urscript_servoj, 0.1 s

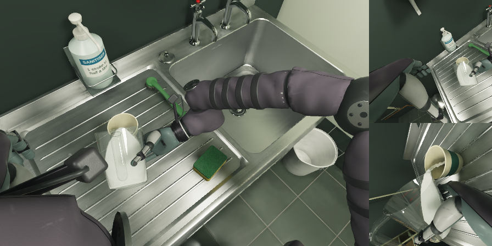R joints 5 39 9 94 63 49 16, 599 39 1023, -18 97 15, 60 23 -77, 106, tips 15 -18 140, 21 104 141, 3 103 141, -13 102 136, -27 104 121. L joints -28 -5 6 98 -37 67 36, 502 168 1294, 0 0 -100, -100 0 0, 114, tips 15 24 137, 21 -109 141, 4 -109 141, -13 -110 136, -28 -111 118. Torso joints 502. Camera 328 83 1615, 39 -34 -86, -62 -79 3
servoj([0.0804, 0.6877, 0.1512, 1.6326, 1.0928, 0.8556, 0.2792]) # right
rq_move(18) # right
set_thumb([0.015, -0.018, 0.140]) # right
set_index([0.021, 0.104, 0.141]) # right
set_middle([0.003, 0.103, 0.141]) # right
set_ring([-0.013, 0.102, 0.136]) # right
set_little([-0.027, 0.104, 0.121]) # right
servoj([-0.4817, -0.0858, 0.1075, 1.7127, -0.6471, 1.1695, 0.6266]) # left
rq_move(0) # left
set_thumb([0.015, 0.024, 0.137]) # left
set_index([0.021, -0.109, 0.141]) # left
set_middle([0.004, -0.109, 0.141]) # left
set_ring([-0.013, -0.110, 0.136]) # left
set_little([-0.028, -0.111, 0.118]) # left
set_torso([0.502])

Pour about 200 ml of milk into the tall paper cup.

servoj([0.0818, 0.6875, 0.1523, 1.6307, 1.0956, 0.8642, 0.2923]) # right
rq_move(52) # right
set_thumb([0.016, 0.000, 0.144]) # right
set_index([0.020, 0.091, 0.143]) # right
set_middle([0.004, 0.095, 0.142]) # right
set_ring([-0.012, 0.097, 0.137]) # right
set_little([-0.028, 0.104, 0.120]) # right
